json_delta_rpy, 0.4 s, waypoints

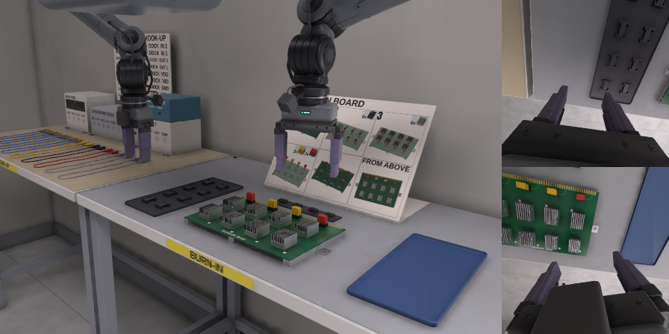R 269 -158 180, 1 0 -100, 35 -94 0, 94. L 240 371 123, 0 0 -100, 0 -100 0, 60. Base. Camera -408 -631 403, 71 65 -26, 68 -74 1

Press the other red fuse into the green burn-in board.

{"right": {"position": {"x": -1.5, "y": -1.4, "z": 2.0}, "rotation": {"roll": -0.1, "pitch": 0.1, "yaw": 0.0}}, "left": {"position": {"x": -0.6, "y": 0.7, "z": 0.2}, "rotation": {"roll": 0.4, "pitch": -0.3, "yaw": 0.0}}}
